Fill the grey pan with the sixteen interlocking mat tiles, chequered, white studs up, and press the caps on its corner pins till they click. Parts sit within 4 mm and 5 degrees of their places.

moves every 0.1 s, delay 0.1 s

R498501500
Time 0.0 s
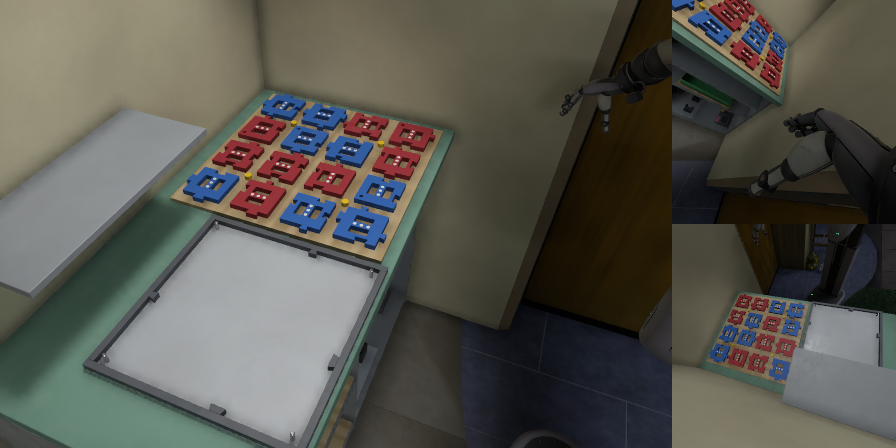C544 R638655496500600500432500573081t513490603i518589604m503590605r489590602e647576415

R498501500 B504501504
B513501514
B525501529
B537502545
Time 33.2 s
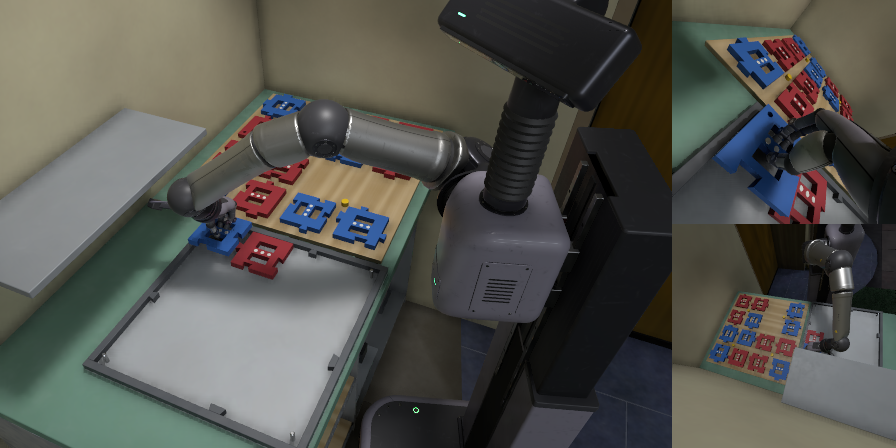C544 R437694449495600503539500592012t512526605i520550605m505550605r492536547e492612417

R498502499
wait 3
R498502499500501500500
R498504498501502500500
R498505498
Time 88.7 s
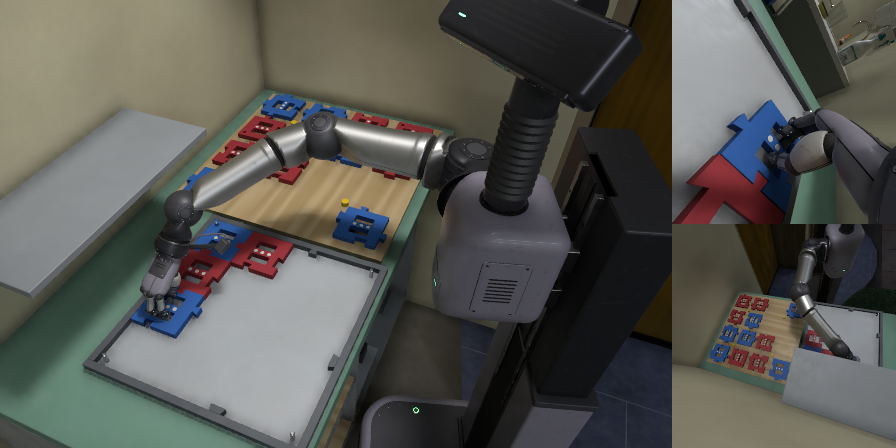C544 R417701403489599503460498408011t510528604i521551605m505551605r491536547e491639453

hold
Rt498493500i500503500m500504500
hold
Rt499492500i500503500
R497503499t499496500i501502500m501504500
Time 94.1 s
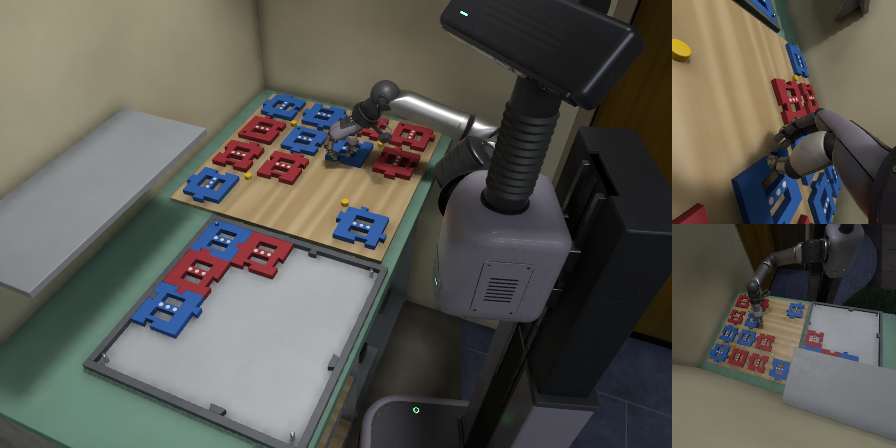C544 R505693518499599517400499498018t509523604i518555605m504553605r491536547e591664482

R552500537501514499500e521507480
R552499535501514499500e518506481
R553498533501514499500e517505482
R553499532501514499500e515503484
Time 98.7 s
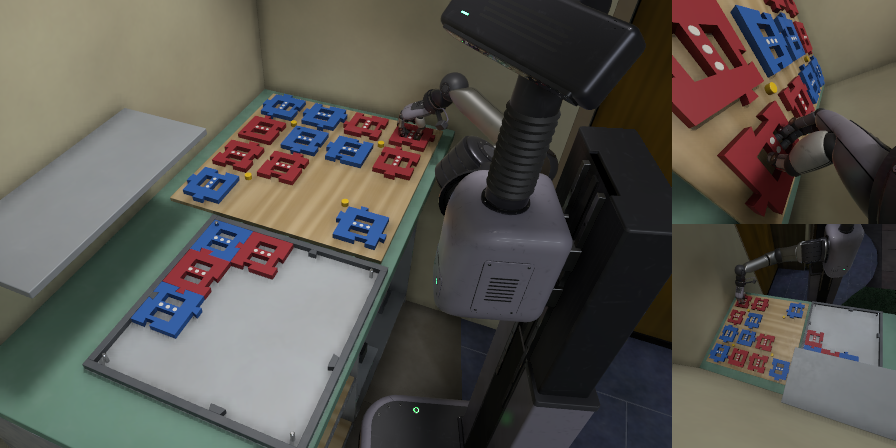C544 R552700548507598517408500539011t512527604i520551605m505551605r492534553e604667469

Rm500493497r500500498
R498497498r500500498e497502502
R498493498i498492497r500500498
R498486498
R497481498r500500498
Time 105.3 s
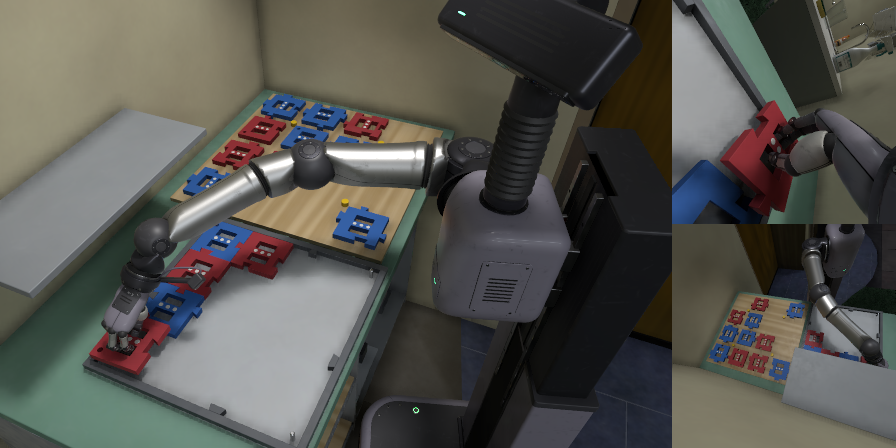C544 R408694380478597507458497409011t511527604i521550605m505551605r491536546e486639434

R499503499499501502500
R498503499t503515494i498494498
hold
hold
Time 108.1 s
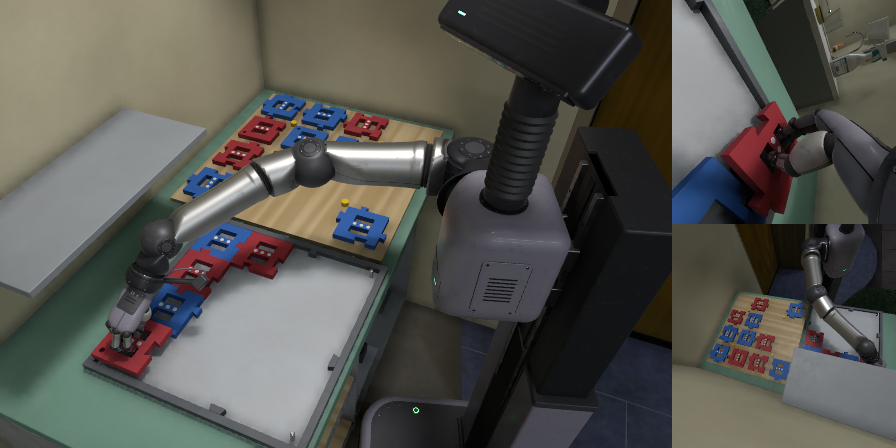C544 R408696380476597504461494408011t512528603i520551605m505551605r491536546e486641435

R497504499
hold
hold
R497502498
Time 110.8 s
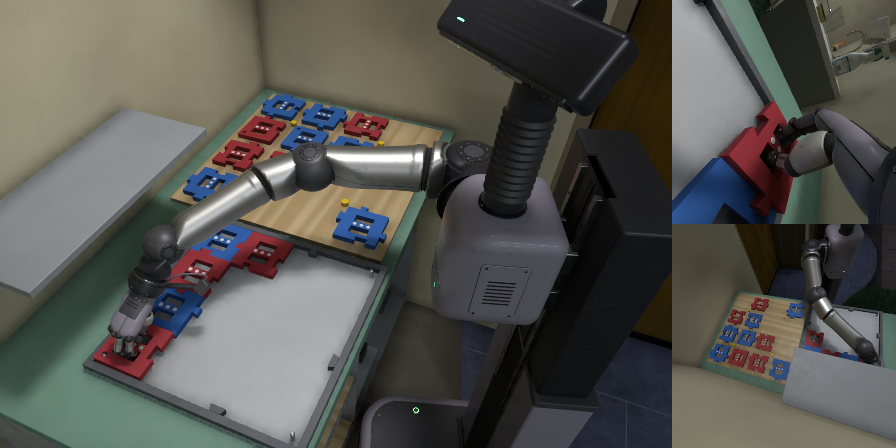C544 R409699380476597504461494408011t512528603i520551605m505551605r491536546e486644435

R496506499
R496507499
R496507499
R495507499
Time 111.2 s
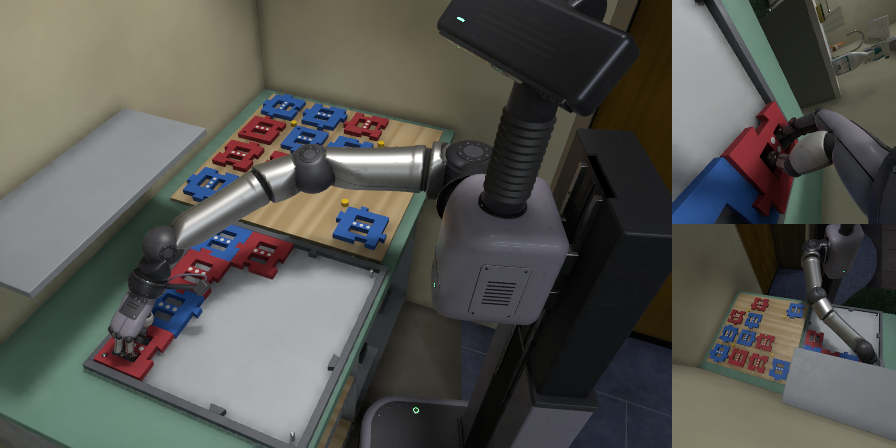C544 R408700380477597503461493408011t512528603i520551605m505551605r491536546e486645435

R495507499
R495507499
hold
hold
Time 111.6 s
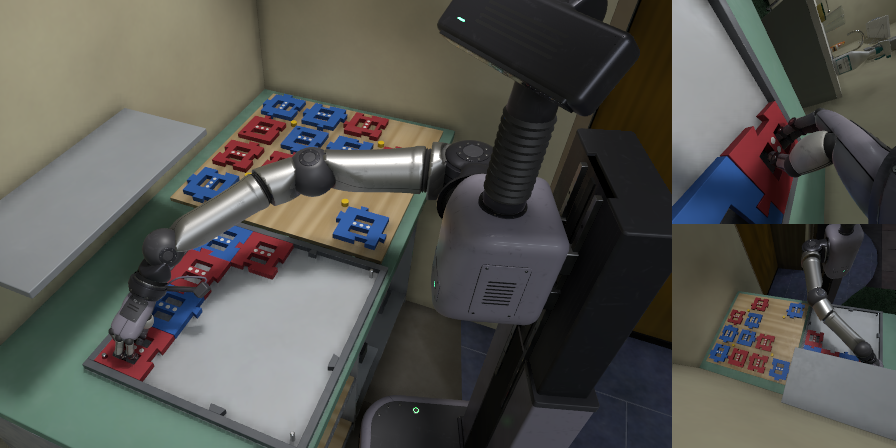C544 R408702380477597503461493408011t512527603i520551605m505551605r491536546e486646434

hold
Rt498493500i500503500m500504500
Rt498491500
Rt498491500i500503500
R496504500t499496500i500503500m501504500
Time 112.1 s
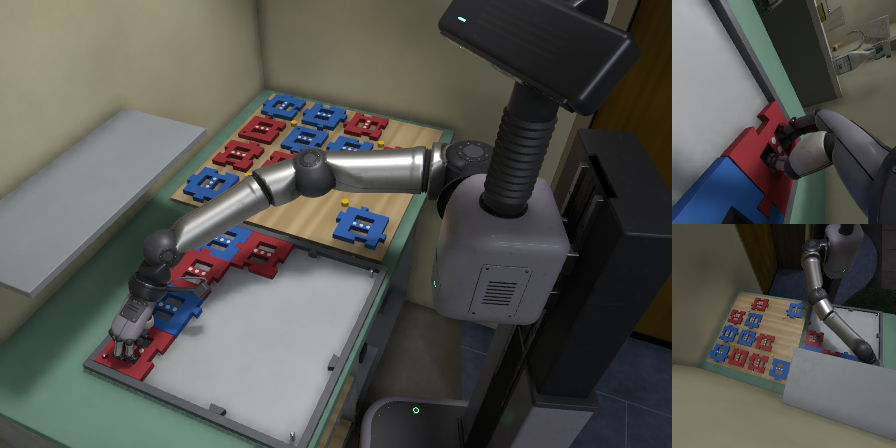C544 R408702380477597503461493408019t510521603i520553605m505553604r491536546e486646434

Rt500501500i500503500m501504501
Rt501504500i500501500m501504502
Rt501505501m501502502
Rm500501501
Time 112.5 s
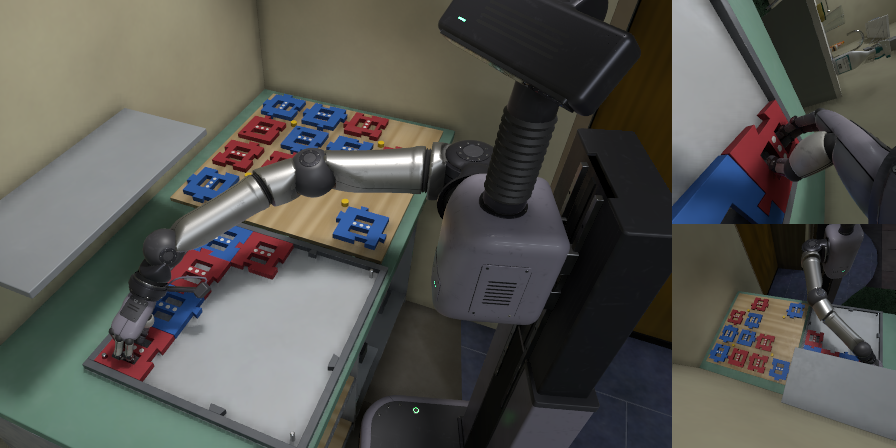C544 R408702380476597503461493408018t511524603i520555605m506554605r491536546e486646434

Rt500501500i500499500m499500501
Rt499499500m499499501
Rm499499500
Rt499499500m499499500
Rm499499499
Ri501500501m500500499
R496503499m501501499
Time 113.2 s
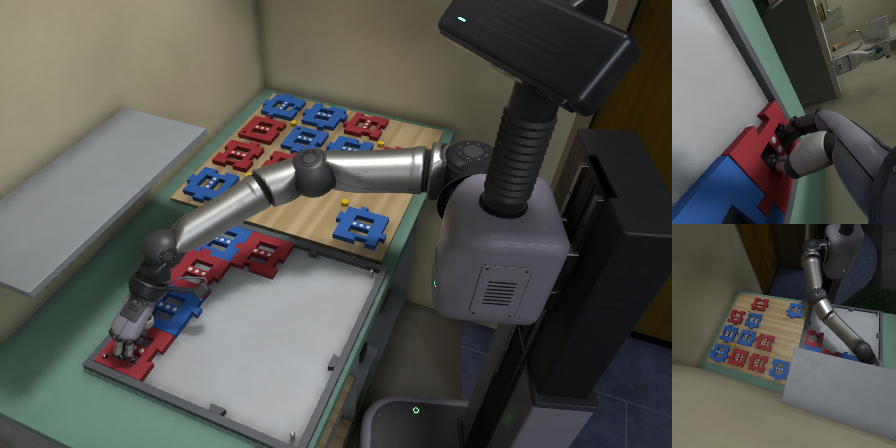C544 R408702380476597503461493408017t510524604i520554606m505553605r491536546e486646434

R496502498i502500501m502502499
R496500498i501501500
R496497498m500500501
R496493498i500503500m499499501
R496490498t500499500i499501500
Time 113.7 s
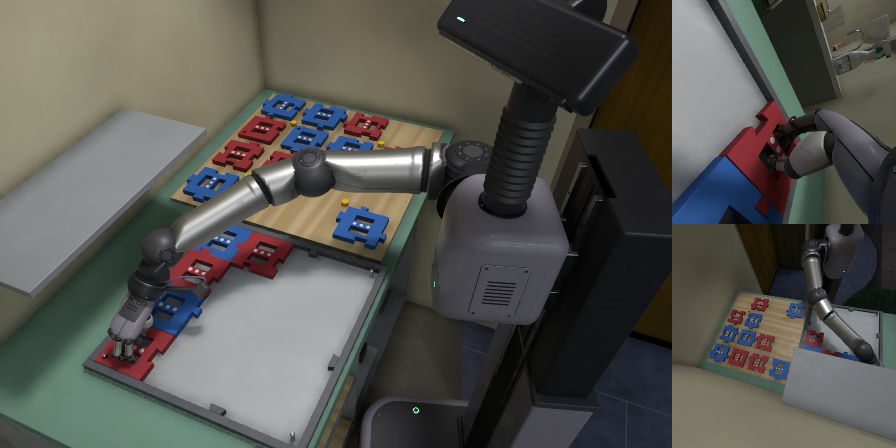C544 R408701380477597503461493408018t510524604i521555606m506553605r491536546e486645434

R499489502i498500500m499500500
R502490509t500498500
R507491520500499499500t500498500i498499499m499500500
R512492530t500498500m499500500
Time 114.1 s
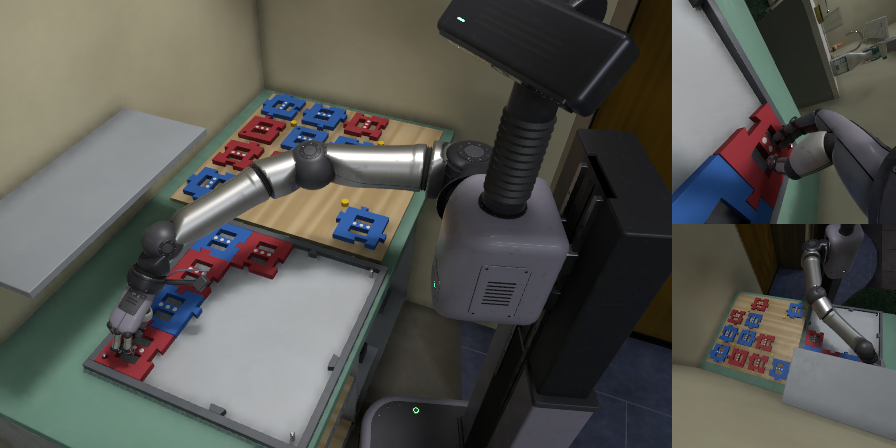C544 R409697382477597503461493408019t510522604i519555605m505553605r491536546e487642438

R516493540i499500500m499500500
R519492548500500499500e520484561
R521493553500500498500e526487562
R522496555e530490560
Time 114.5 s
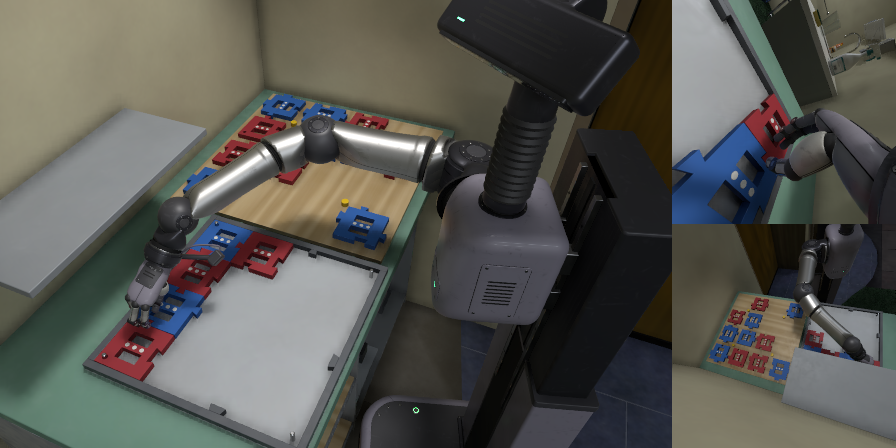C544 R416694397477597503461494408020t510521604i518555605m504553605r491536546e491638454

R523498556501500498500e533493557
R523499555501500498500
R524499555
R525501556501500498500
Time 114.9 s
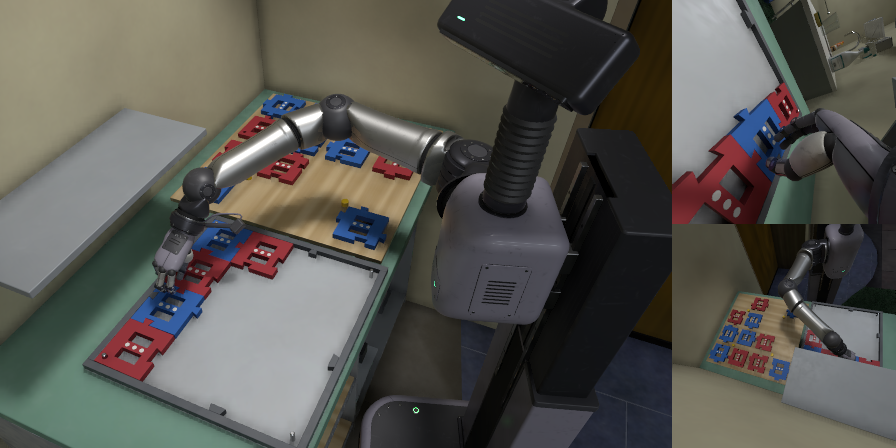C544 R424692415479598503461495408020t510521604i518555605m504553605r491536546e500636469

R525502556
R524501556501500498500
R523501555
R522502554e542506532
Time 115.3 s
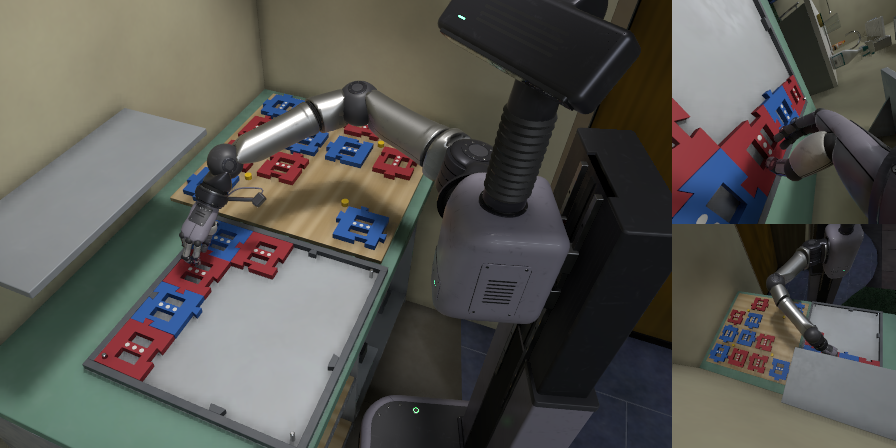C544 R432692433480598504461496408020t510521604i518555605m504553605r491536546e512636481

R521503555501499498500e541508528
R521504557
R522504559501500498500
R524504560
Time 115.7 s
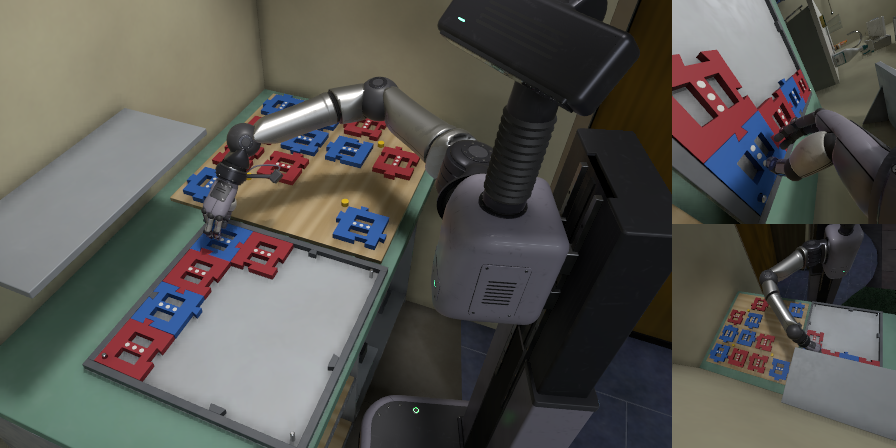C544 R440693452481598505461497408020t510521604i518555605m504553605r491536546e522638488

R525504559
R525503559500500498500
R524502558
R523502558501500498500
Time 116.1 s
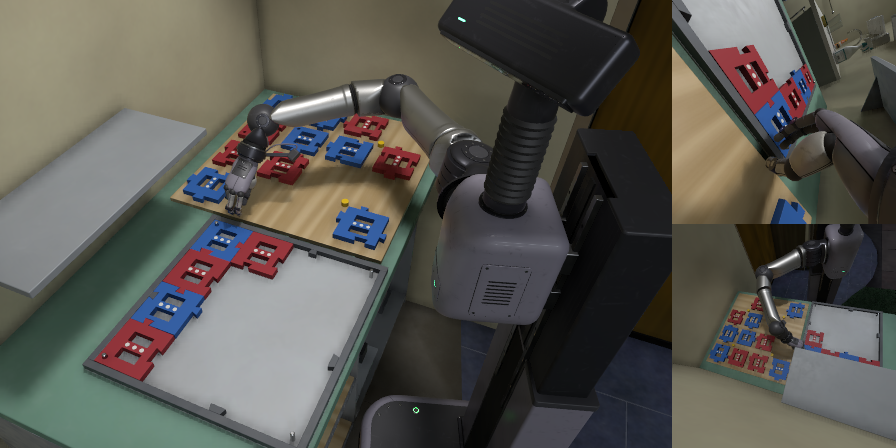C544 R448693472483598505461498408020t510521604i518555605m504553605r491536546e532639493

R523501557
R523501557
R523501556501500498500
R523502556
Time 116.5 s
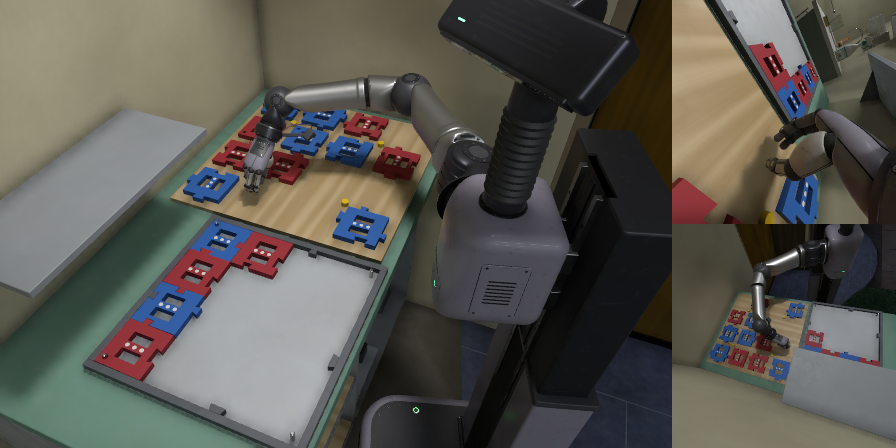C544 R456693490484599505461499408020t510521604i518555605m504553605r491536546e539640495

R522502553
R521502550
R519501543501500499500
R516501535
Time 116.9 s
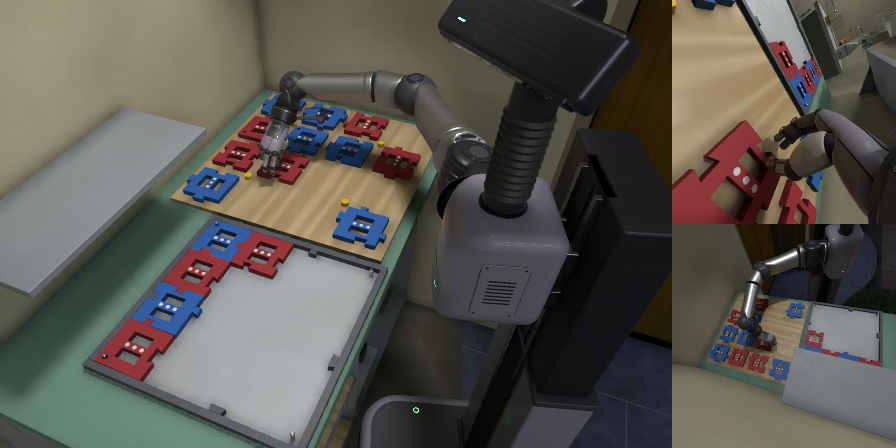C544 R463694506485599506461499408020t510521604i518555605m504553605r491536546e540640495

R511502524
R506504513
R502505504
hold
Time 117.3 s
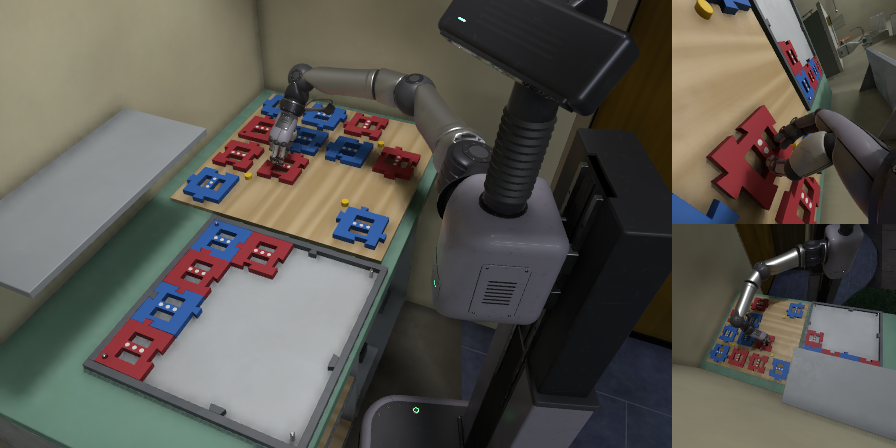C544 R467694514485599506461500408020t510521604i518555605m504553605r491536546e540640495

R499503499
hold
R499502499
hold
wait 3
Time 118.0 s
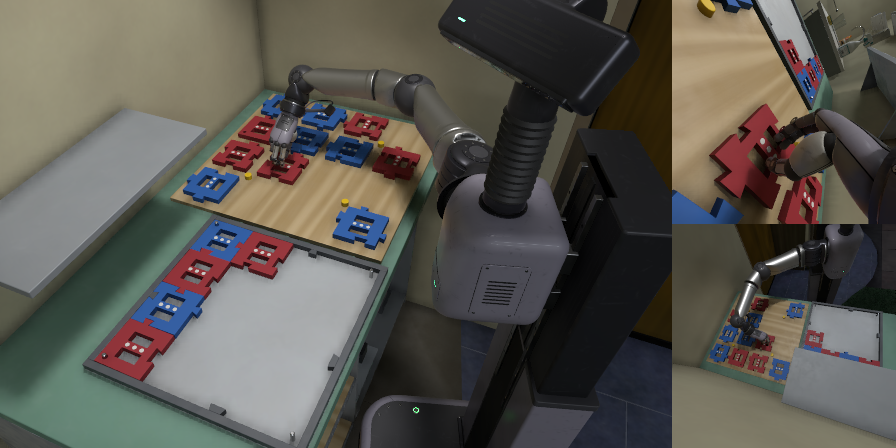C544 R467695514485599506461500408020t510521604i518555605m504553605r491536546e540640495

R500500498
hold
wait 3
R498505500500499499500
R497508500
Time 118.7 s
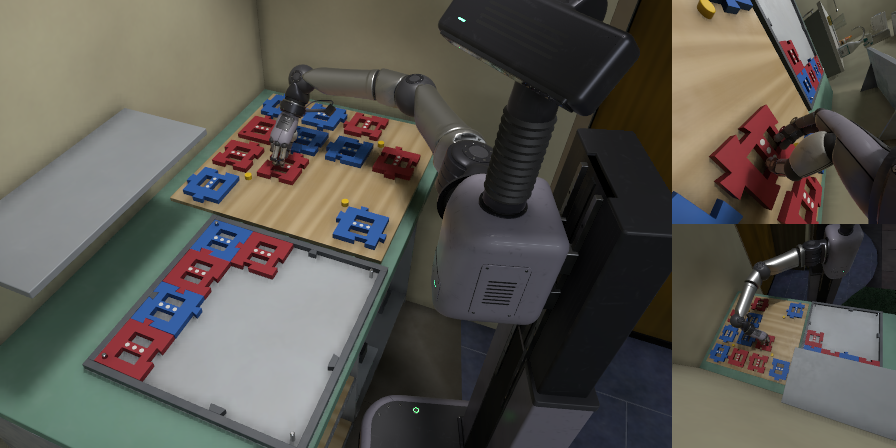C544 R467695514485599506461500408020t510521604i518555605m504553605r491536546e540640495

R497512500
R498513500
R499512499
R499510498
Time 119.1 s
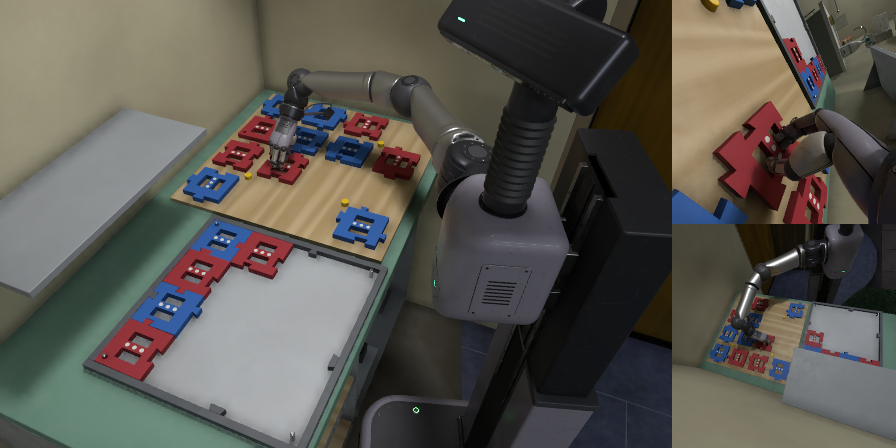C544 R466698514486599506462500408020t510521604i518555605m504553605r491536546e538641494

R499508498
Rm499500500
Rm499501501
hold
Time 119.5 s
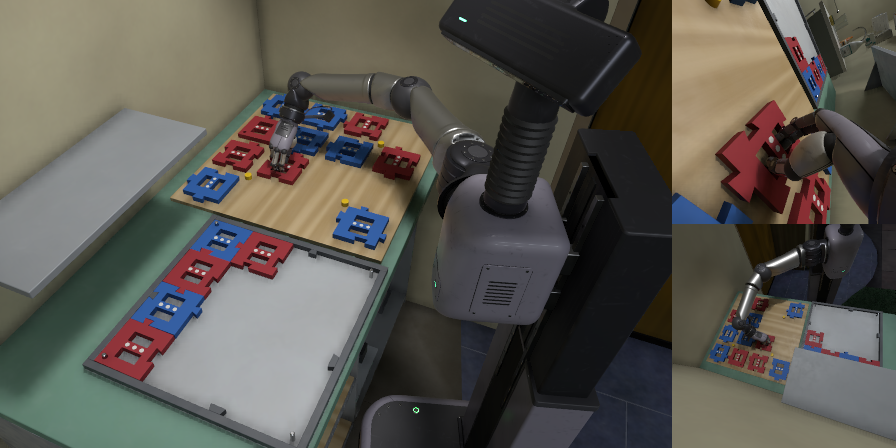C544 R466699514486599506462500408020t510521604i518555605m503553605r491536546e538641494

Rm500502502
R498504500500500499500
hold
hold
R499504499
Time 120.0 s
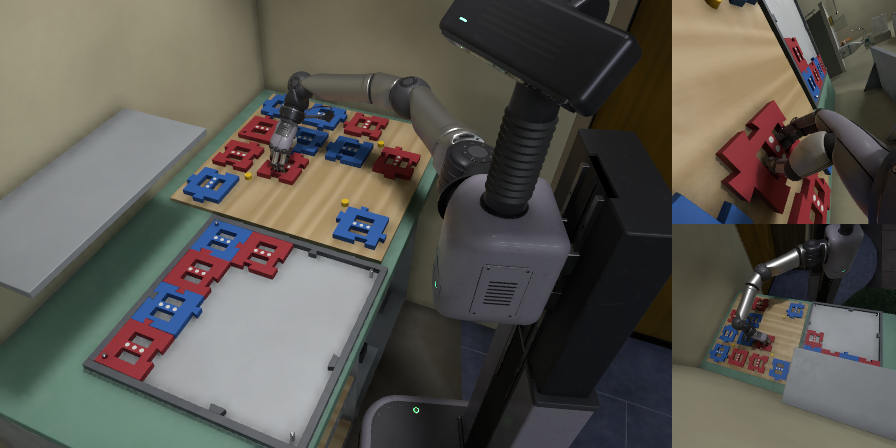C544 R466699514486599505462499407020t510521604i518555605m503553606r491536546e537642494

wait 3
R499504500t503504501i502496500m502498499r501498509
R499505500
Rt502505501
Rt501501500
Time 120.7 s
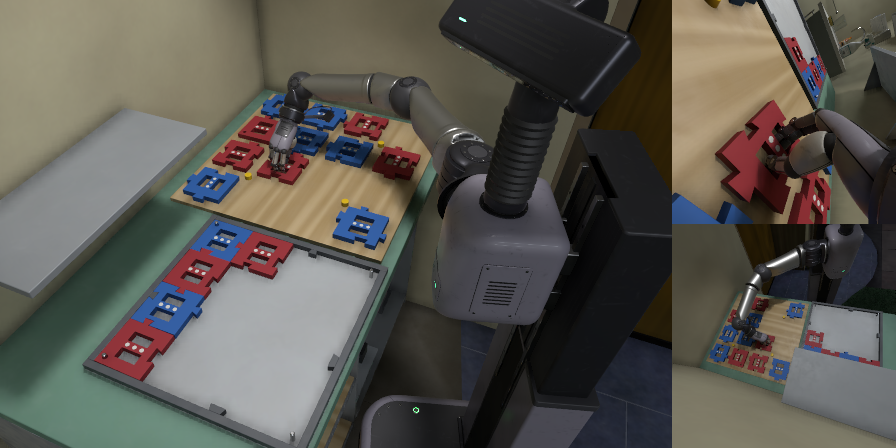C544 R466699514486599505462499408015t512524605i520552606m505551605r492534554e537642494

Rt501506498i499497499m500498499
Rt502511496i499494498m500495498r500500498
Rt502513496i499493498m500494498
R500504500t501513495i499492497m500493497r500500497
R500502500t501514495m500492497
R500497500r500500498
R500491500r500500498
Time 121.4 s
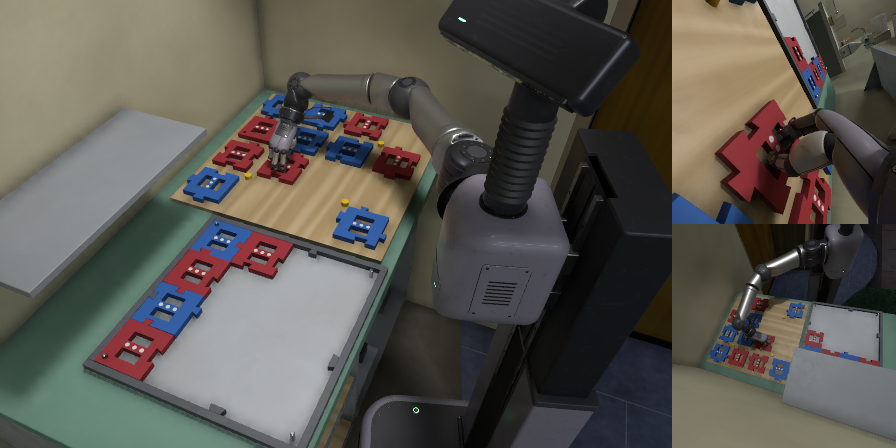C544 R466700514486599505462499408011t512527604i520551605m505550605r492534552e537642494

R499484499r500500498
R497482493
R496484485r500500498
R494489475
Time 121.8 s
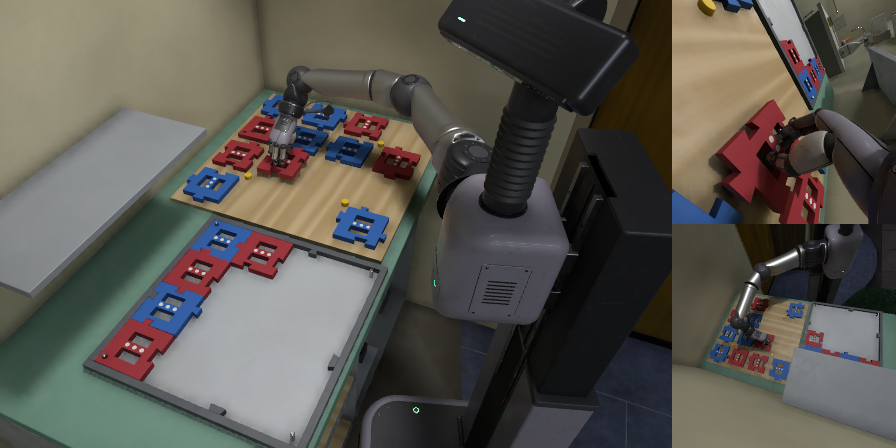C544 R466695513486599506462500408011t512527604i520550605m505550605r492534550e538640494

R492492465t501513496i499493498m500493497r500501498
R491494456
R488494448
R487496443
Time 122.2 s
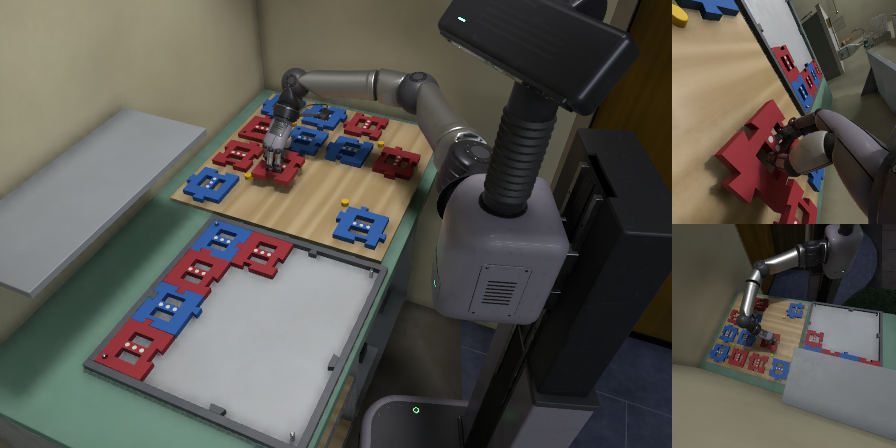C544 R463692500486599506462500408011t512526604i520550605m505550605r492535548e542639495

R487498440t501511497i498495498m499494497r499501499
R487499438
R487499438
R487499438
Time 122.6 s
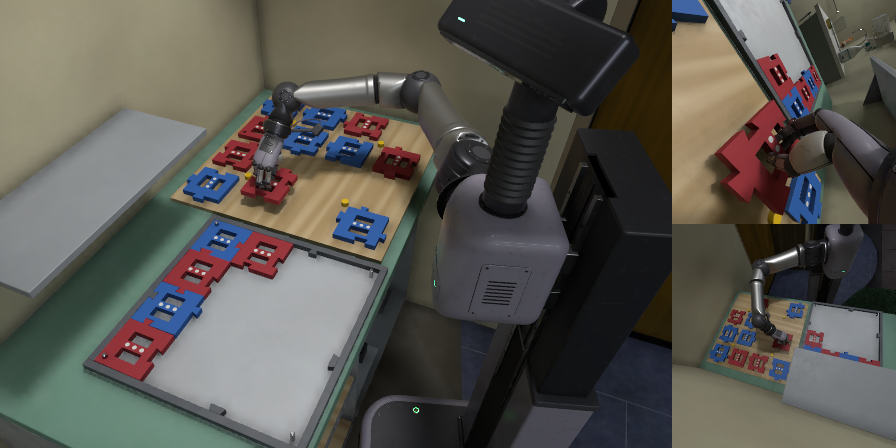C544 R459691481486599506462501408012t512526604i519550605m505550605r491536547e542638495

R487500439
R487500439
R487500438e489504498
R486500438
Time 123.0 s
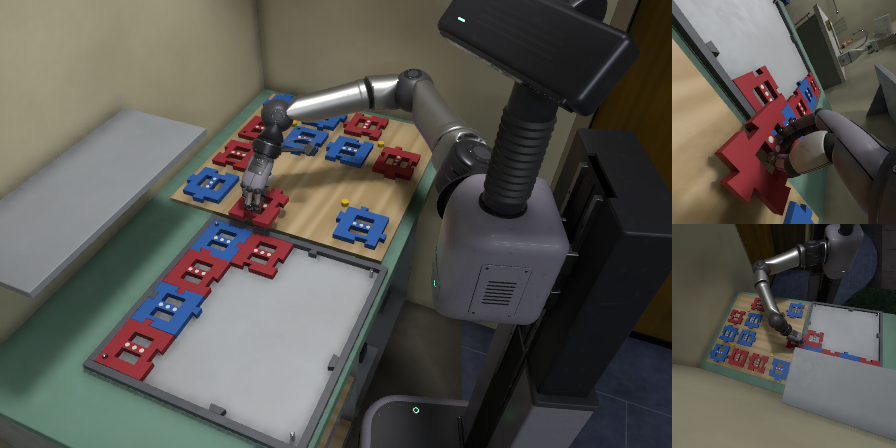C544 R455691461486599506462500408012t512526604i519550605m505550605r491536547e536637494

R486500439
R486499439499500501500
R487500439
R487501439e476496489
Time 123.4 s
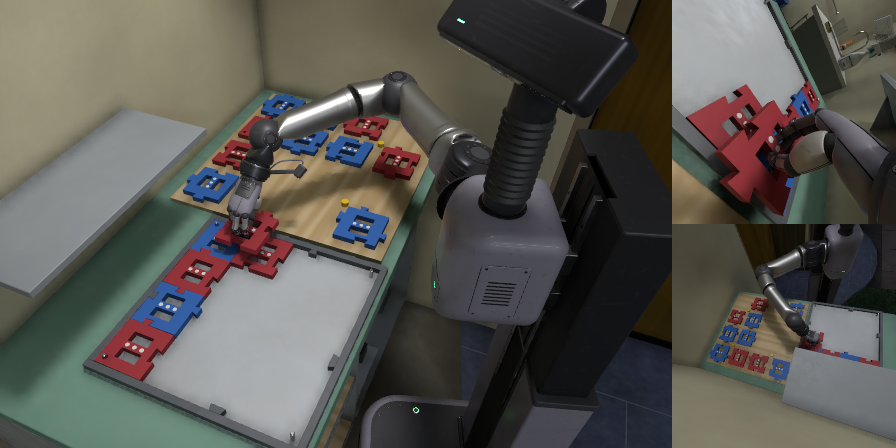C544 R451690442486599506462500408012t512526604i519550605m505550605r491536547e527637490

R486501439e475496487
R485502439e472497484
R485502439
R485503440
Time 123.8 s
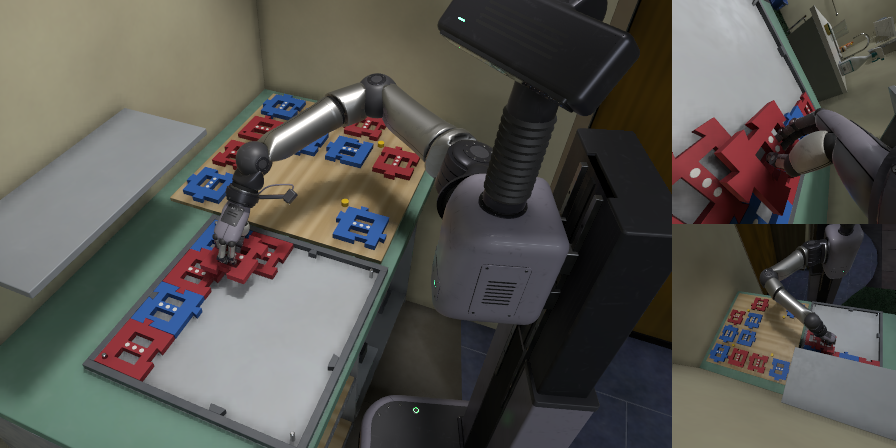C544 R446690422486599506462500408012t512526604i519550605m505550605r491536547e515635484

R487504441
R487506443
R487508446
R488509453e480499477
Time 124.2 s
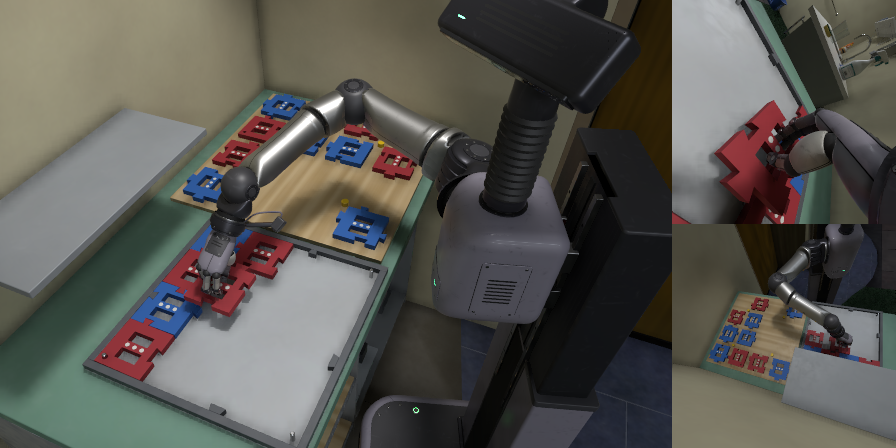C544 R443692404486599505462500408012t512526604i519550605m505550605r491536547e504633473

R490509461
R493508472
R496509484
R497509494
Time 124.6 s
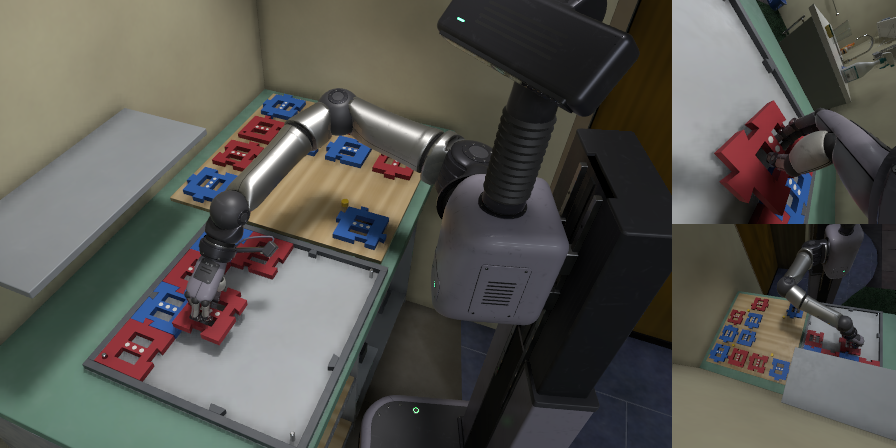C544 R440694393486599505462500408012t512526604i519550605m505550605r491536547e498634466

R498508498t500512496i500495498m500494497
hold
hold
Rt500513496m500493497
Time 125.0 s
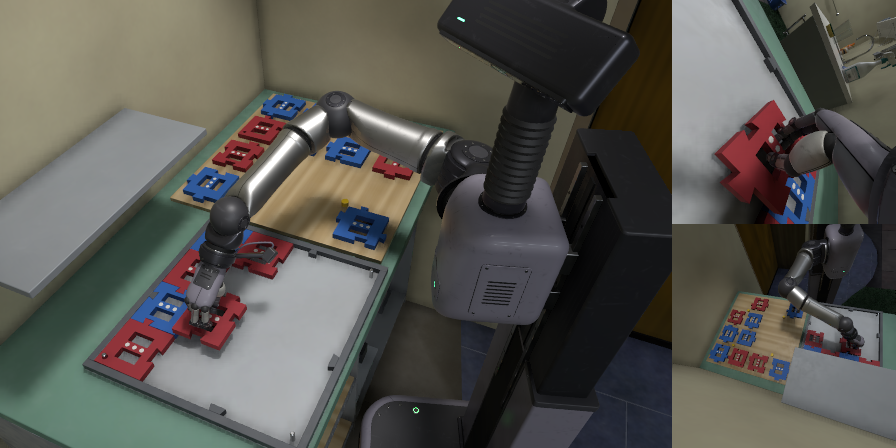C544 R440696393486599505462499408011t512526604i520550605m505550605r491536547e498634465

R499502500i499494498
Rt501515495i499493498m500491496
hold
hold
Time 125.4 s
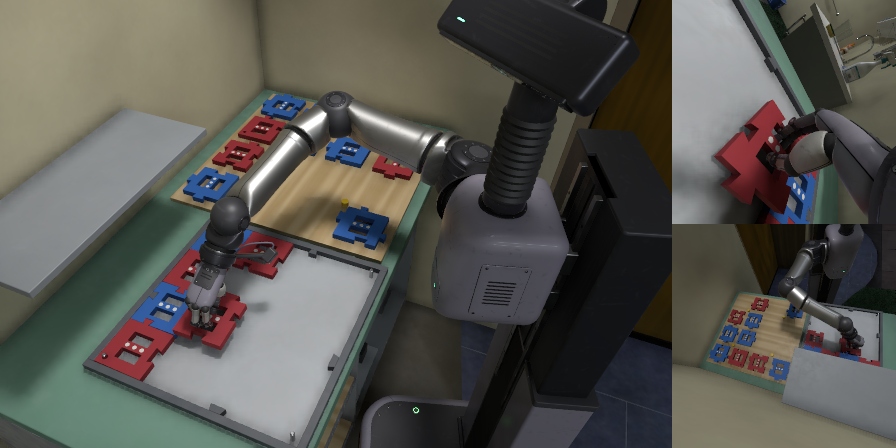C544 R440696393486599505462499408011t512526604i520550605m506550605r491536547e498634465

R498501499
R497501499t501514496i499495499m499492497
hold
Rt501512496
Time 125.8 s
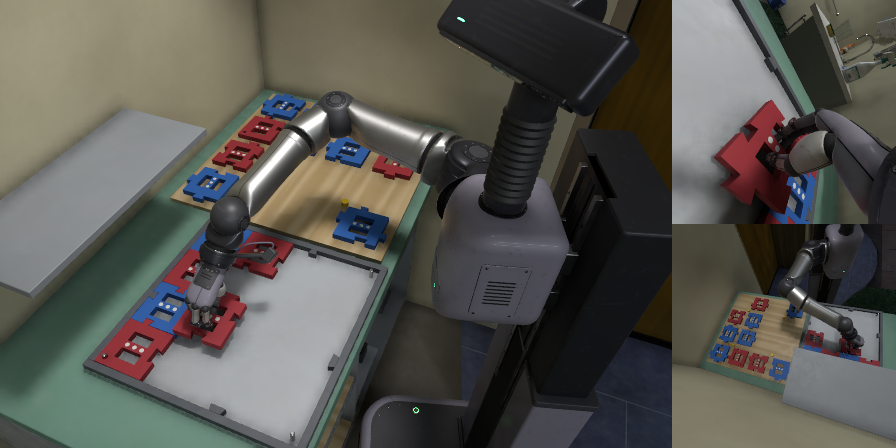C544 R440696393486599505462499408011t512526604i520550605m505550605r491536547e498635465

Rt501511497i499495498m499493497
Rt500509497i499496498m499494497
Rt500508498i500497499
Rm500495498
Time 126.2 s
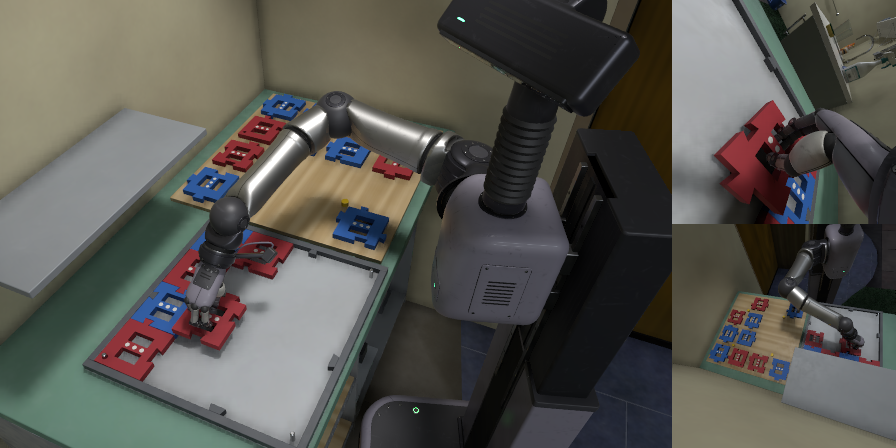C544 R440696393486599505462499408012t512525604i520550605m504550605r491536547e498635465

R498502500t501511497i500496499m500494497
R499503500i499496499
R500505500t500510497
R500505499500501500500i499497499m500495498
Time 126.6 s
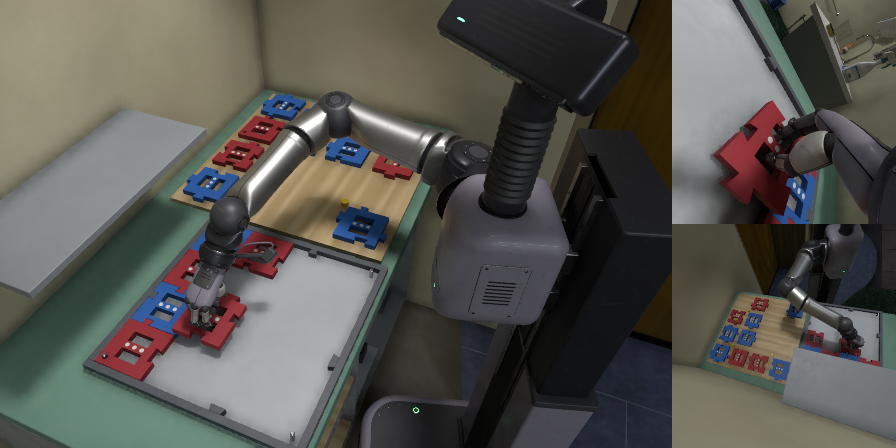C544 R440697393486599505462499408012t512525604i520550605m505550605r491536547e498635465

R500505499t500509498
hold
hold
Rt500508498
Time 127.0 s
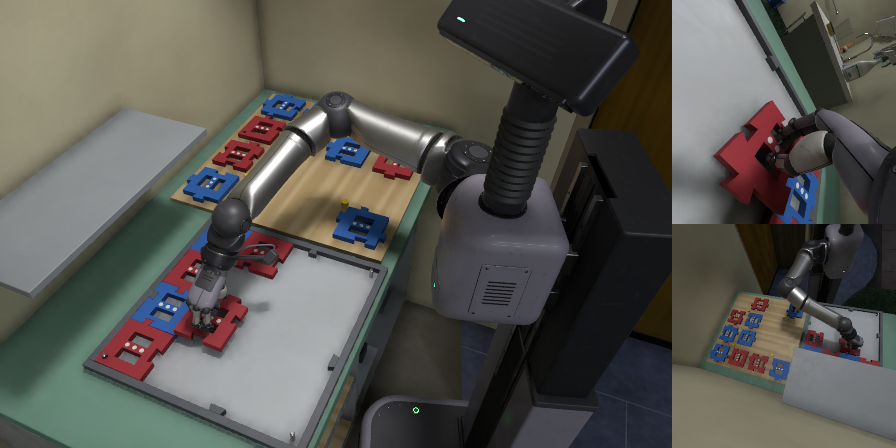C544 R441698393486599505461499408012t512525605i520550605m505550605r491536547e498635465

hold
Rt500507498i500498499m500496498
hold
Rt500506498
Rt500507498m500495498
R498502500t501509497i499497499
